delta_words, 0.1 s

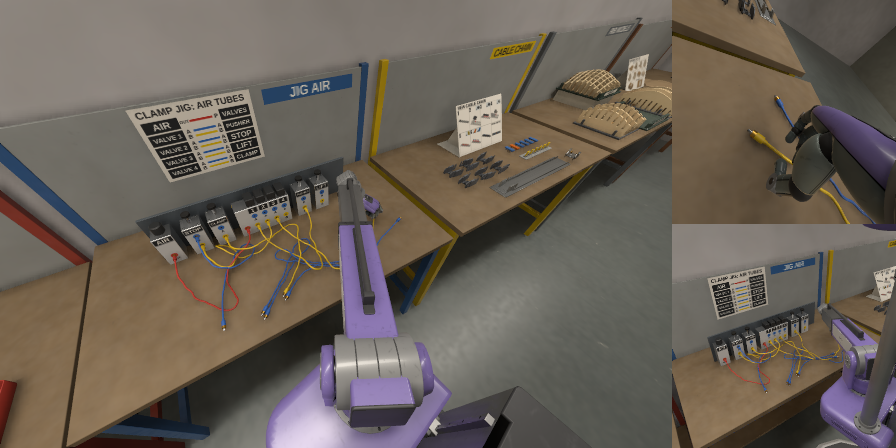R 152 787 788, -1 100 6, 98 2 -17, 11, tips 17 27 104, 18 70 105, 6 36 87, -9 32 78, -18 32 70. Base. Camera 838, 0 73 68, 100 0 0

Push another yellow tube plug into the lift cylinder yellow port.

R right 20 down 4 away 2 cw 1 tipright 2t500500500i500500500m500500500r500499499l500500500
